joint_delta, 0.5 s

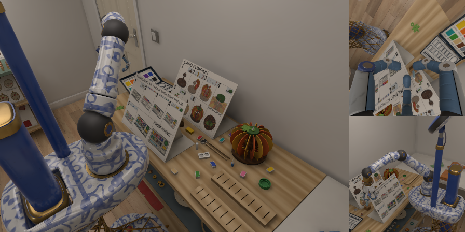R joints -33 44 44 70 -30 78 62, 357 465 282, 0 -1 -100, 97 23 -1, 28, tips 0 -22 133, 19 11 133, -19 11 133. Torso joints 590. Base. Camera -58 -645 821, 45 66 -60, 80 -60 -6

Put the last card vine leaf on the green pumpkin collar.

R366607435392487473661500t500500500i500500500m500500500 B500500500
